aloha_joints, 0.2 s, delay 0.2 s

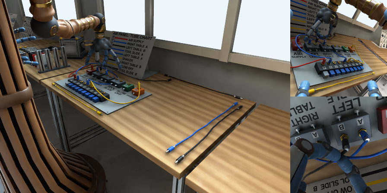R joints -92 23 69 85 -21 -93 -6, 491 126 97, 0 0 -100, 87 49 0, 0, tips 0 -9 166, 121 0 175, 0 9 166, -121 0 174. L joints 13 -56 33 98 126 -90 34, 123 298 244, 84 -55 2, -19 -26 95, 195, tips 0 110 179, 110 0 179, 0 -109 179, -109 0 179. Torso joints 622. Camera -220 -1006 505, 63 64 -44, 72 -70 0
[0.229, -0.974, 0.575, 1.710, 2.196, -1.566, 0.585, 1.00, 0.000, 0.110, 0.179, 0.110, 0.000, 0.179, 0.000, -0.109, 0.179, -0.109, 0.000, 0.179, -1.599, 0.403, 1.207, 1.483, -0.374, -1.624, -0.112, 0.00, 0.000, -0.009, 0.166, 0.121, 0.000, 0.175, 0.000, 0.009, 0.166, -0.121, 0.000, 0.174, 0.622]

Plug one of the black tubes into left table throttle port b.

[0.229, -0.974, 0.575, 1.710, 2.196, -1.566, 0.585, 1.00, 0.000, 0.110, 0.179, 0.110, 0.000, 0.179, 0.000, -0.110, 0.179, -0.110, 0.000, 0.179, -1.599, 0.403, 1.207, 1.483, -0.374, -1.624, -0.112, 0.00, 0.000, -0.001, 0.160, 0.121, 0.000, 0.174, 0.000, 0.000, 0.159, -0.121, 0.000, 0.174, 0.622]
